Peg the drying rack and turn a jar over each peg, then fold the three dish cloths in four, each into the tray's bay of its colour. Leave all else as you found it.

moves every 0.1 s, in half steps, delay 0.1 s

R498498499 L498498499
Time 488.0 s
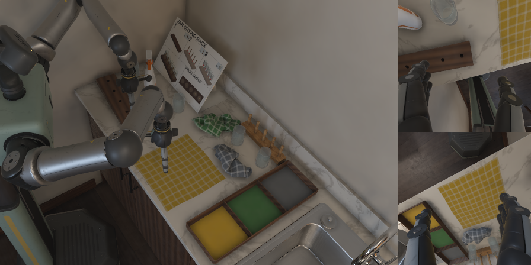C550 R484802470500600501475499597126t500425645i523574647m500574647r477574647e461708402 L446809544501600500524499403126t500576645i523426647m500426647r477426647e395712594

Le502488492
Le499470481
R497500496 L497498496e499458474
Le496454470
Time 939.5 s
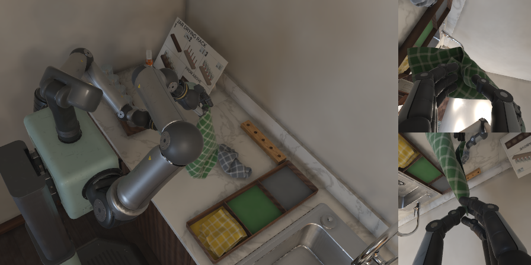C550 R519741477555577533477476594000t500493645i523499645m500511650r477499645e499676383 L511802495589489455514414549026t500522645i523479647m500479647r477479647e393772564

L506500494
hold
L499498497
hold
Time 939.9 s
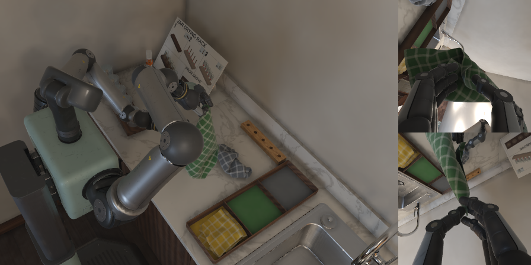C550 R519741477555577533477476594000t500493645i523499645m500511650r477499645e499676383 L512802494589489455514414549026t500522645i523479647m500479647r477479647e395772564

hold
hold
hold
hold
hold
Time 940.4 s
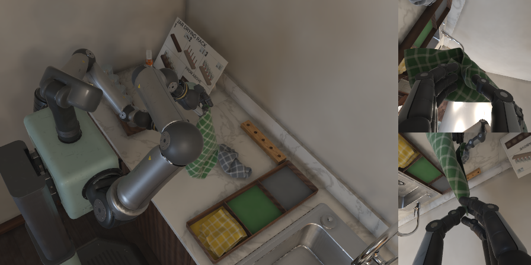C550 R519741477555577533477476594000t500493645i523499645m500511650r477499645e499676383 L512802494589489455514414549026t500522645i523479647m500479647r477479647e395772564

hold
hold
hold
hold
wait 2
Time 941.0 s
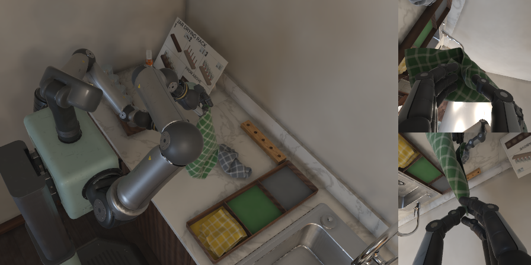C550 R519741477555577533477476594000t500493645i523499645m500511650r477499645e499676383 L512802494589489455514414549026t500522645i523479647m500479647r477479647e395772564

hold
hold
hold
hold
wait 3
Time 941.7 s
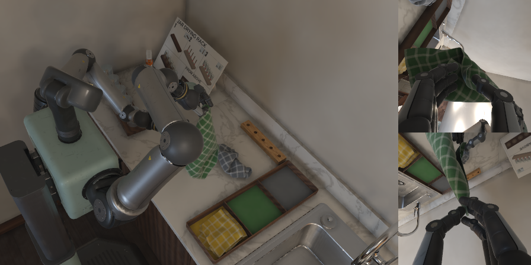C550 R519741477555577533477476594000t500493645i523499645m500511650r477499645e499676383 L512802494589489455514414549026t500522645i523479647m500479647r477479647e395772564

hold
hold
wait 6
L503496495
L507496492
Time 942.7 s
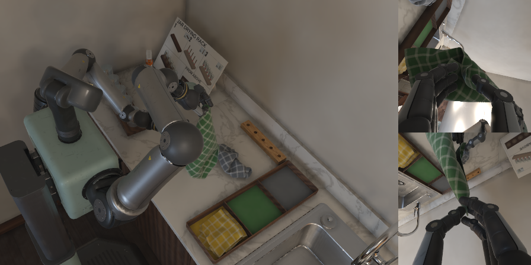C550 R519741477555577533477476594000t500493645i523499645m500511650r477499645e499676383 L512802494589489455514414549026t500522645i523479647m500479647r477479647e395772564

L511494488
L513494485
L512494486
L509494489
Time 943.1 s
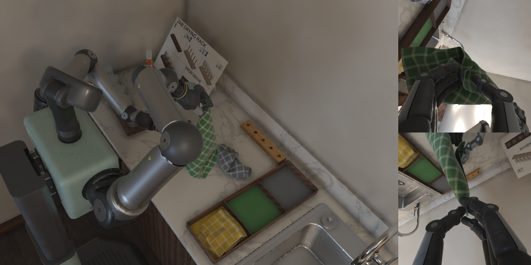C550 R519741477555577533477476594000t500493645i523499645m500511650r477499645e499676383 L515801492589489455514414549026t500522645i523479647m500479647r477479647e398773563

L507494492
L504496493
hold
L500498496
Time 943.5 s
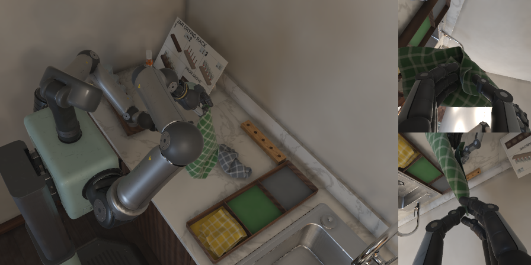C550 R519741477555577533477476594000t500493645i523499645m500511650r477499645e499676383 L517800491589489455514414549026t500522645i523479647m500479647r477479647e400773563

L499498497
hold
hold
hold
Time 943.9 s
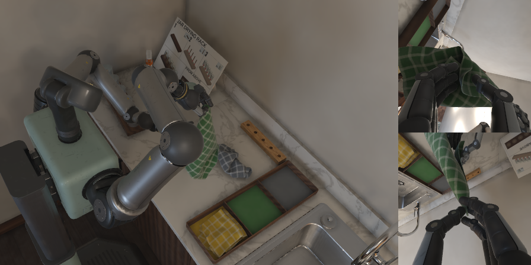C550 R519741477555577533477476594000t500493645i523499645m500511650r477499645e499676383 L517800490589489455514414549026t500522645i523479647m500479647r477479647e400773563

hold
hold
hold
hold
Lt500498500i500501500m500501500r500501500
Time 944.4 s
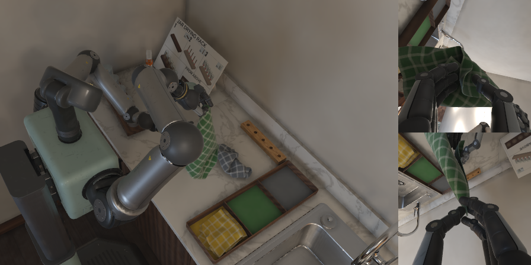C550 R519741477555577533477476594000t500493645i523499645m500511650r477499645e499676383 L517800490589489455514414549026t500522645i523479647m500479647r477479647e400773563

Lt500494500i500505500m500504500r500505500
Lm500505500
Lt500494500i500505500m500505500r500505500
Lt500494500i500505500m500505500r500505500
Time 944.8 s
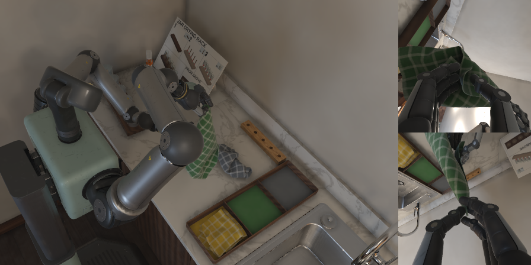C550 R519741477555577533477476594000t500493645i523499645m500511650r477499645e499676383 L517800490589489455514414549018t500518645i523483647m500482647r477483647e400773563

Lt500494500i500505500m500505500r500505500
Lt500494500i500505500m500505500r500505500
Lt500494500i500506500m500505500r500505500
Lt500494500i500506500m500505500r500505500
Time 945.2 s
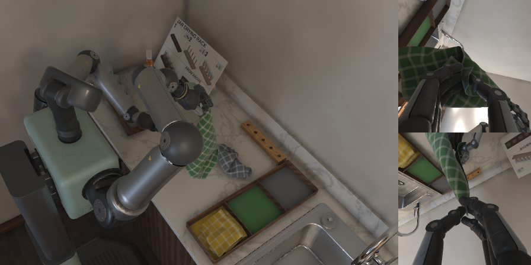C550 R519741477555577533477476594000t500493645i523499645m500511650r477499645e499676383 L517800490589489455514414549006t500512645i523488647m500488647r477488647e400773563

Lt500494500i500506500m500505500r500505500
Lt500494500i500506500m500505500r500505500
Lt500493499i500506500m500506500r500506500
Li500506500m500507499r500506500
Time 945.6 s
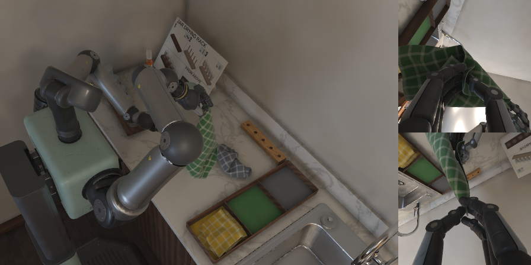C550 R519741477555577533477476594000t500493645i523499645m500511650r477499645e499676383 L517800490589489455514414549000t500508647i523495647m500490648r477494647e400773563

Lt500495498i500502499m500504498r500503499
Lt500491496i500503499m500507497r500502499
Lt500488494i500503498m500509496r500503498
Lt500487494i500504498
